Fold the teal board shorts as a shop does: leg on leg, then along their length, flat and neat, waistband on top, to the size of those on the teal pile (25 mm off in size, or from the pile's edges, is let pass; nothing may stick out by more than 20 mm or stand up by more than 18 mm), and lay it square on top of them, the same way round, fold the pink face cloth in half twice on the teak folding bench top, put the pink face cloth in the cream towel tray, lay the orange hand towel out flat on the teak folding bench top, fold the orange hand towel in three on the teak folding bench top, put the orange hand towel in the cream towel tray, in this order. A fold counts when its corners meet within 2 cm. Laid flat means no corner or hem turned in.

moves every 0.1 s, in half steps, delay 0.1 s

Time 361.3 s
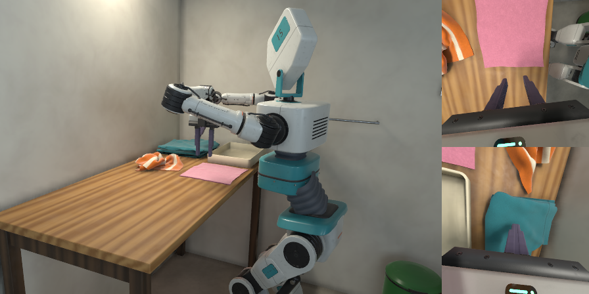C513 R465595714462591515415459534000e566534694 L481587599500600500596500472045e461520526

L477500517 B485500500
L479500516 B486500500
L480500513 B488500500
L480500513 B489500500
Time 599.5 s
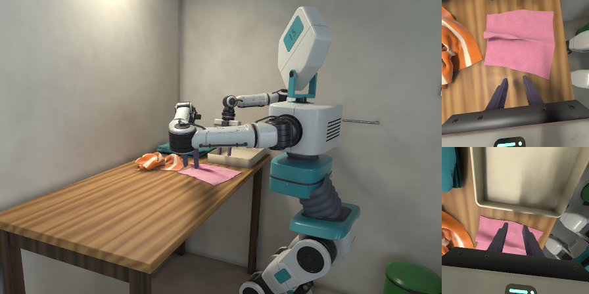C513 R504601656493598481593500463041e581530689 L468600600510596526593501463041e468550509

R500500500498500501500
hold
R498500501500500500506 L500500500500500500505
R496500500 L502500504500502500500
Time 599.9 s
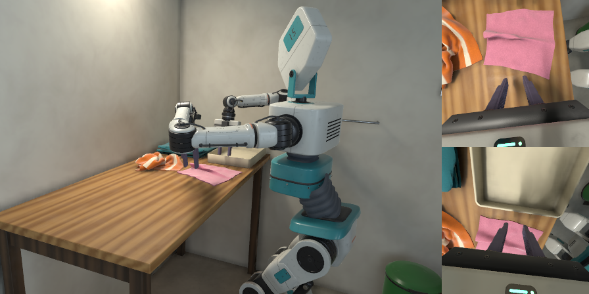C513 R504601656493598481593500463041e581531690 L468600600510596525593501463041e468549509

R494502496502502499518 L501502508498506501518
R489504494504504498500 L503502516497510503500
R484506494504504498520 L506504524495512504534
R481508491505506498500 L508508527493516505500
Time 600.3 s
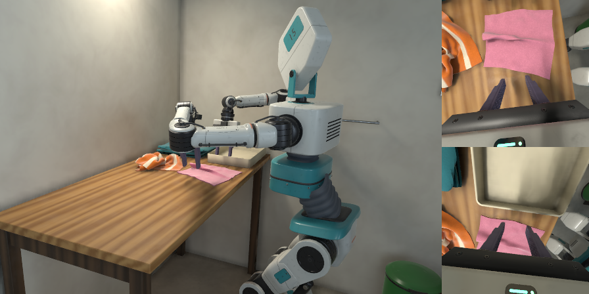C513 R503601656493598482592499462059e579530688 L468601601510597524592501460056e467549512

R478514490507508497521 L507512532492520508521
R478516490507508497500 L507516532493522509500
R481520491507508497515 L506520530492522508515
R483522490507508497500 L506522528491520508500
